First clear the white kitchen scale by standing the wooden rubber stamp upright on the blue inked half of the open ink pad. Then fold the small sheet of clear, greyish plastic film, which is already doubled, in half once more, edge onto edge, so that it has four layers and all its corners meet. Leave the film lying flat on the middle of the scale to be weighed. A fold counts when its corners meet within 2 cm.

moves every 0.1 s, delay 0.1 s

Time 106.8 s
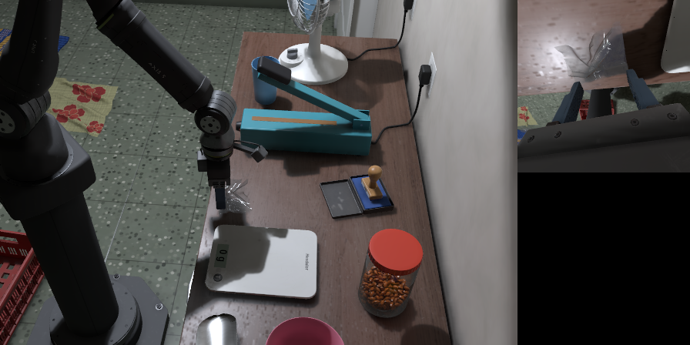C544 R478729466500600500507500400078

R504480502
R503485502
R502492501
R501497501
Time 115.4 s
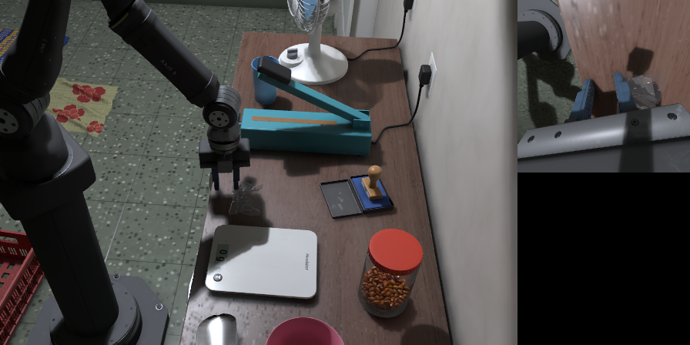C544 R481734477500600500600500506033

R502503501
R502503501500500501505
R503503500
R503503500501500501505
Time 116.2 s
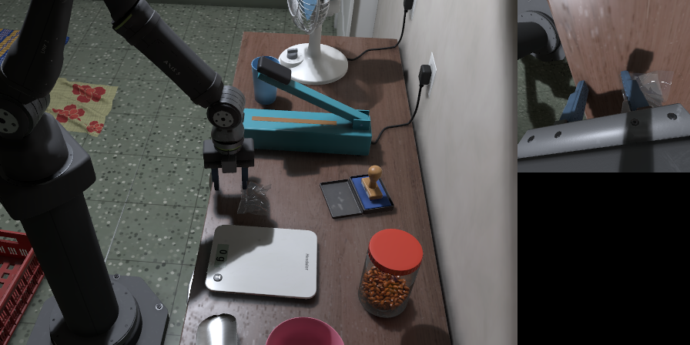C544 R483735477501600500600499506053

R503503501
R502503501
R502503500
R502503500
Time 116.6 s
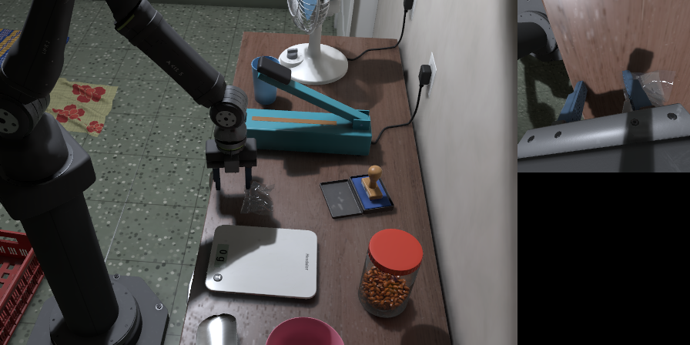C544 R485735477501600500600499506058

hold
hold
hold
R500496501
R501488500500500501510
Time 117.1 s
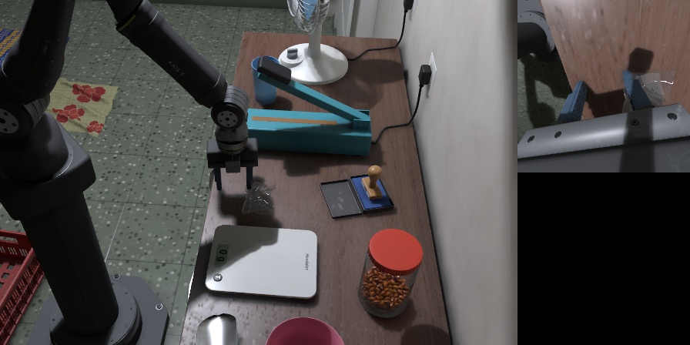C544 R485734477501600500600499506058

R505481497
R511478494500501500532
R521480490500503500500
R527483486500504500512
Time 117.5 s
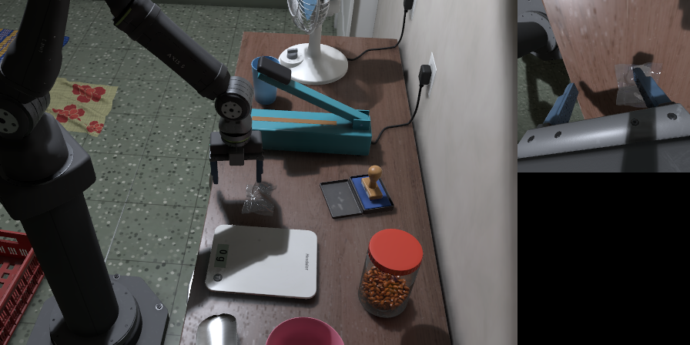C544 R488727476500600500600500505090

R525488487
R518491491500502500500
R509496496
R503499498
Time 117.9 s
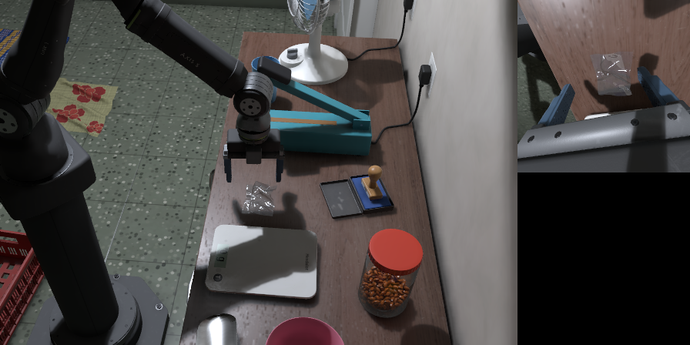C544 R497722471500600500600500501100

hold
hold
R500505503500502500475
R500510507500504500460
R501515511500506500460
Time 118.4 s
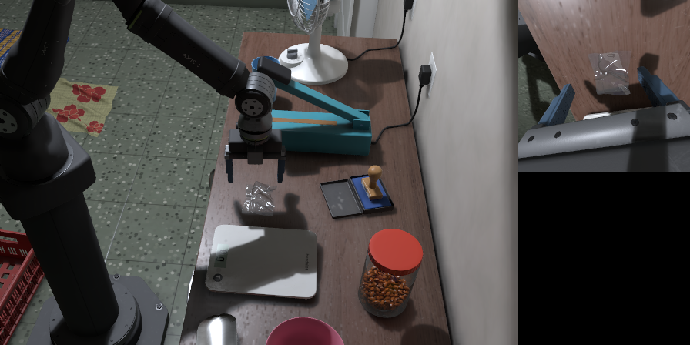C544 R498723471500600500600500500100

R501517512500507499460
R501517509500505499500
R500513505500502500460
R500511502500501500466
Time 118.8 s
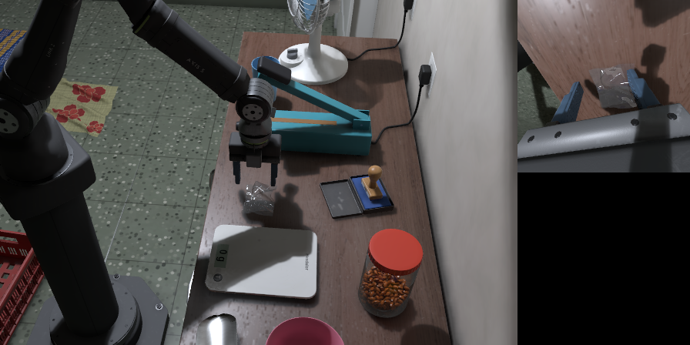C544 R498729476501600500600499492060

R500511501
R500510500
R500509500
R500505500
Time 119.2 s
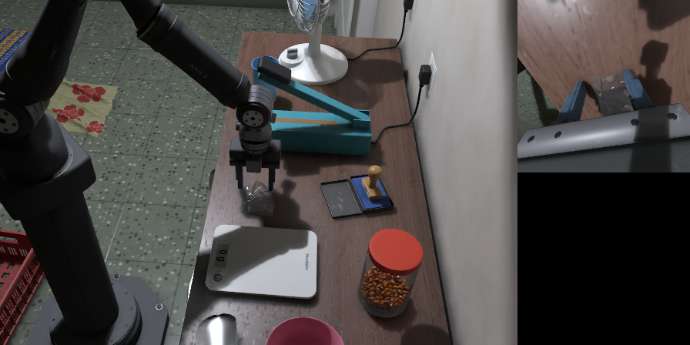C544 R498734476501600500600499491060

hold
hold
R499503500500500501504
hold
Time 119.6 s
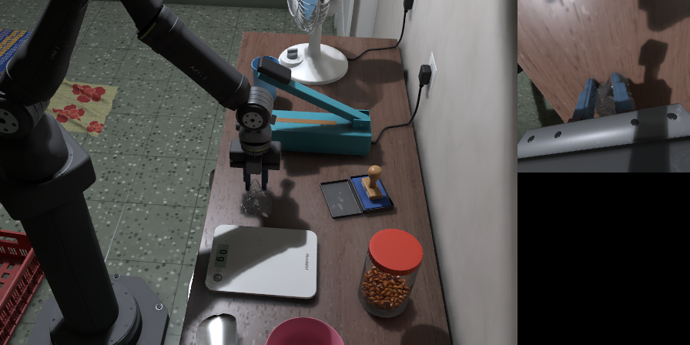C544 R498735476501600500600499491026

R499503500500500500508
R500503500
R501503500500500501504
R502503500
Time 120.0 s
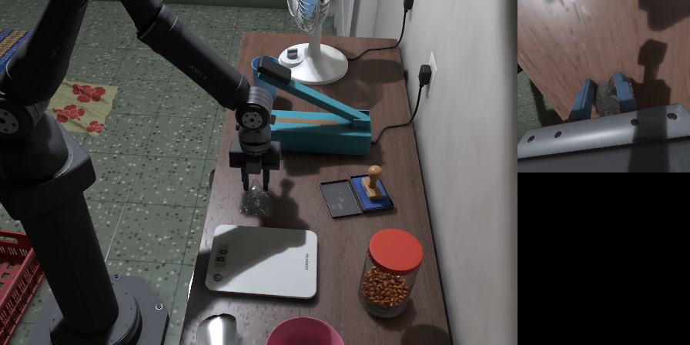C544 R498735476502600500600498491034

R503503500500500501504
hold
R502503500500500500504
R502503500
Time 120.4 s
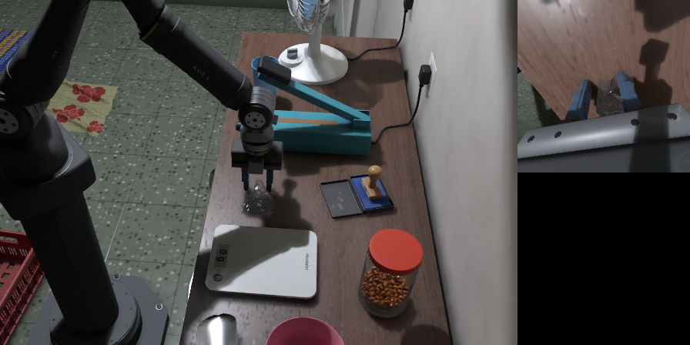C544 R499735476501600499600499491042

R502503499501500501504
R503503499
R502503500500500500500
R502503500
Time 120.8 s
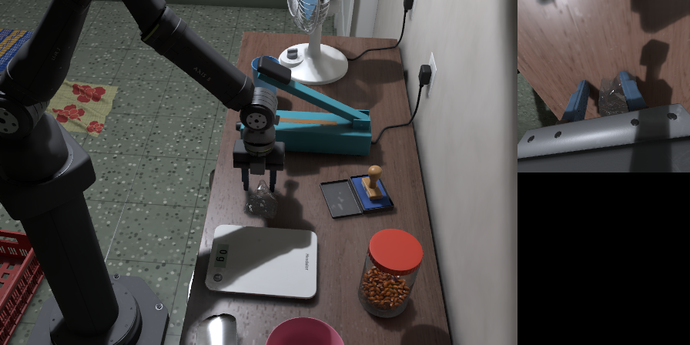C544 R500735476501600500600499491049

R502503500
hold
R500502500
R500498500
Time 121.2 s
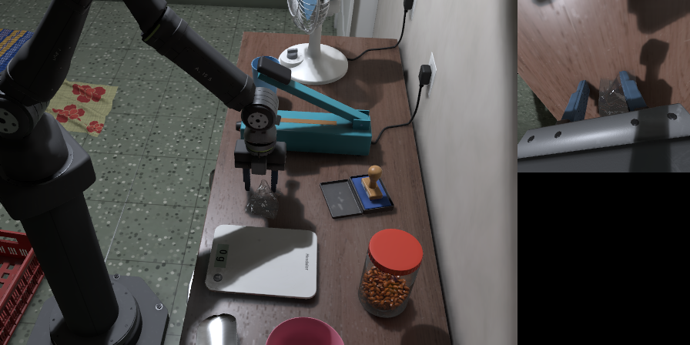C544 R501735476501600500600499491049

R500493500500500501507
R500487499
R499483497500500501536
R496481492
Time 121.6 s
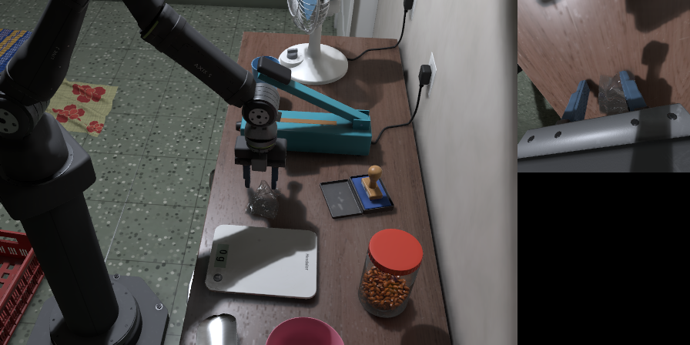C544 R501731476500600500600500491053

R495481489500500500536
R495485490
R496490492
R498495495
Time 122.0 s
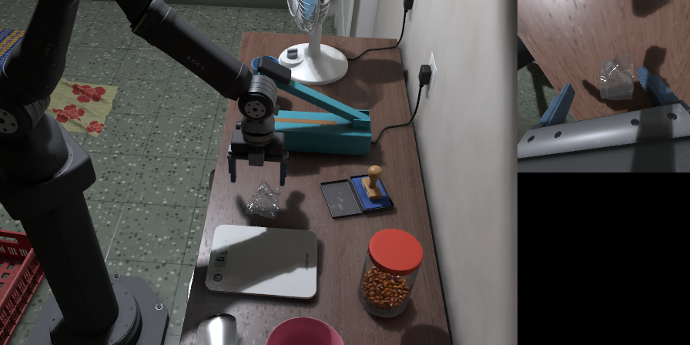C544 R499724472500600500600500491100

R499498498
hold
hold
R503501502500501500486
R507503504500502500460
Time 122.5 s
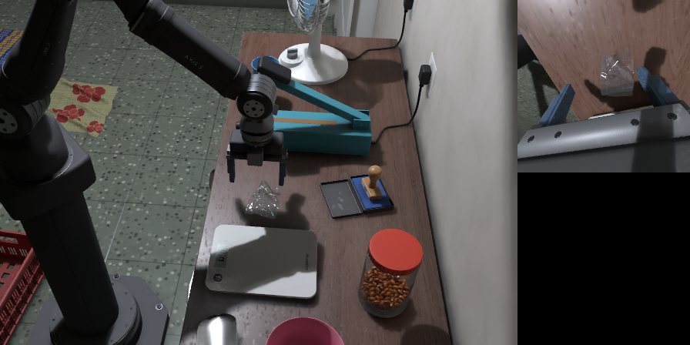C544 R499723471500600500600500491100

R513504506500504500460
R515505508500505500460
R514504507500505500500
R510504505500504500462
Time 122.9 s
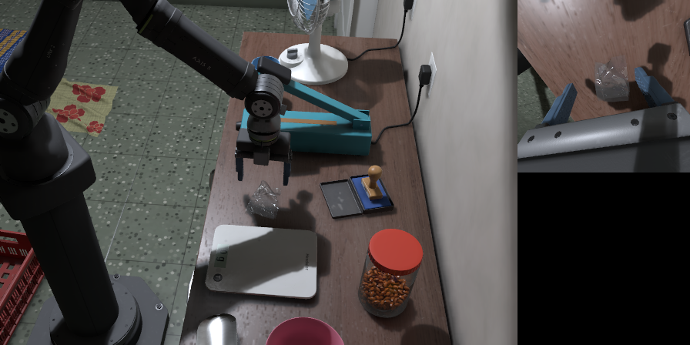C544 R503725473500600500599500486081

R506502503
hold
hold
hold
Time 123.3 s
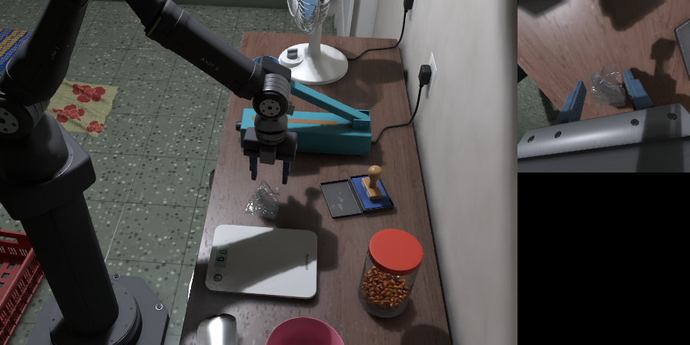C544 R506726475500600500598500483060

hold
hold
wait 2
R500505500
R500510500500500501500
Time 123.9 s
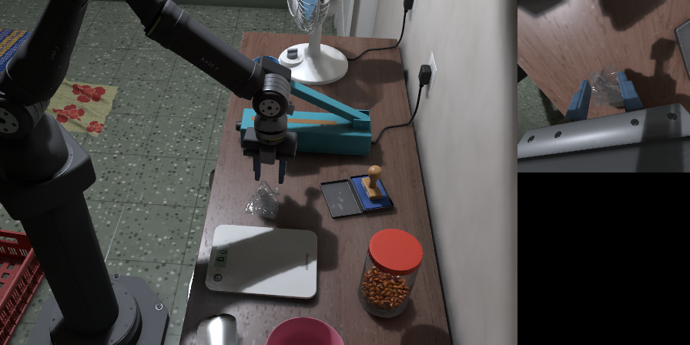C544 R506726475500600500598500483043

R500515500
R500516500501500501500
R500514500501500501500
R500511500
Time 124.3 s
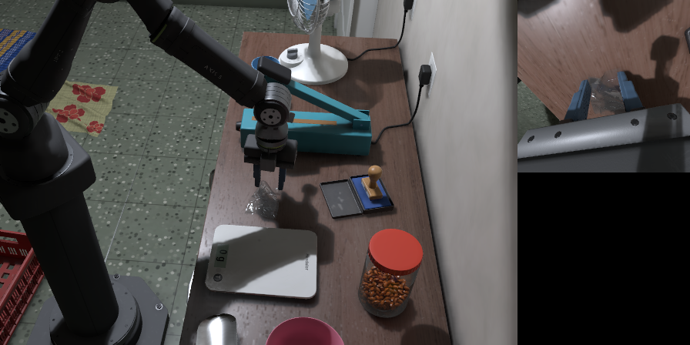C544 R506732475499600500598502483043

R500508500
R499507500
hold
R499503500500500500503
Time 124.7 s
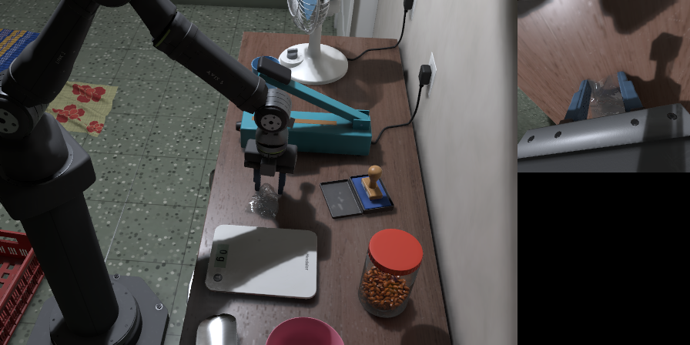C544 R506734475498600500598502483043

hold
R498503500500501501507
R497503501
R496503501500501501504
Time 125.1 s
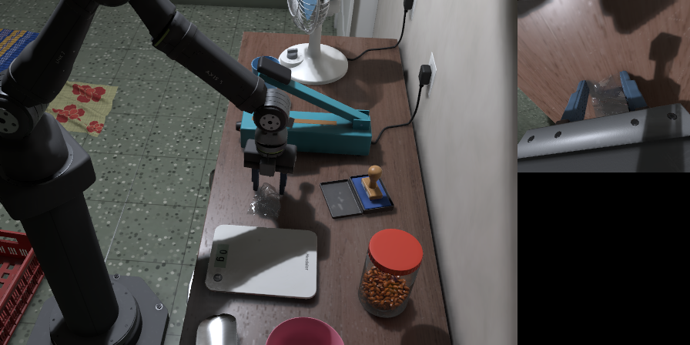C544 R506734475499600500598501482050

R496503501
R496503500500500501504
R496503501
R496503501500500501504
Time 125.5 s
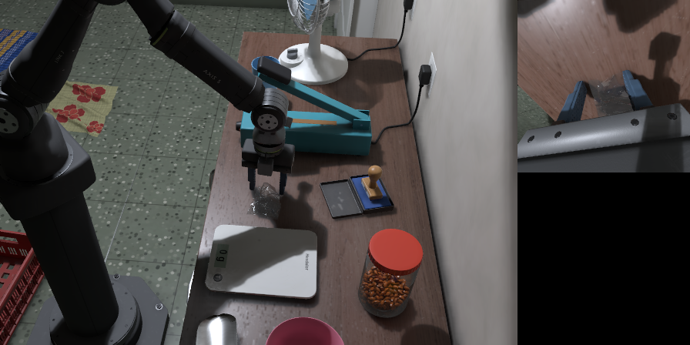C544 R504734475499600500598501481059

hold
R497503501
hold
hold
